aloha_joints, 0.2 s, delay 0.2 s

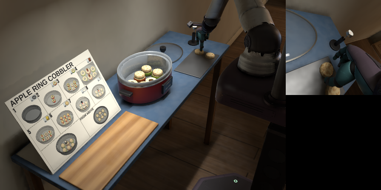R joints 46 64 -2 82 2 -2 1, 493 -455 55, 0 0 -100, 65 -76 0, 39, tips 15 10 125, 15 84 126, 6 43 74, -10 40 66, -21 39 59. Torso joints 779. Base. Camera -172 1027 890, 47 -66 -59, -82 -57 -2
[0.810, 1.109, -0.029, 1.428, 0.030, -0.043, 0.014, 0.40, 0.015, 0.010, 0.125, 0.015, 0.084, 0.126, 0.006, 0.043, 0.074, -0.010, 0.040, 0.066, -0.021, 0.039, 0.059, 0.779, 0.000, 0.000, 0.000]

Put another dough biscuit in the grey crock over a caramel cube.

[0.817, 1.166, -0.024, 1.400, 0.027, -0.074, 0.012, 0.41, 0.015, 0.009, 0.124, 0.015, 0.084, 0.126, 0.006, 0.043, 0.074, -0.010, 0.041, 0.065, -0.021, 0.039, 0.059, 0.779, 0.000, 0.000, 0.000]
